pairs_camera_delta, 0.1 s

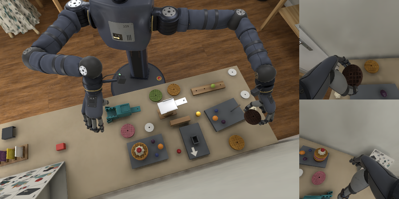R -187 66 702, 2 38 93, -13 92 -37, 96, tips 15 -12 123, 21 106 124, 4 106 125, -13 107 122, -28 104 102. L 500 77 827, -18 55 82, -69 -66 29, 70, tips 15 -7 125, 24 -92 125, 6 -92 125, -10 -43 56, -22 -42 51. Camera 932, -2 -38 -92

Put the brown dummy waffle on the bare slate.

R: position x=+0 y=+0 z=+0 | L: position x=-29 y=-45 z=-17 rotation rx=+0.4 ry=-0.3 rz=-0.2 grip=-15 thumb thumb_x=+1 thumb_y=-14 thumb_z=+0 index index_x=+0 index_y=+6 index_z=+0 middle middle_x=+0 middle_y=+8 middle_z=-1 ring ring_x=+0 ring_y=-1 ring_z=+0 little little_x=+0 little_y=+0 little_z=-1
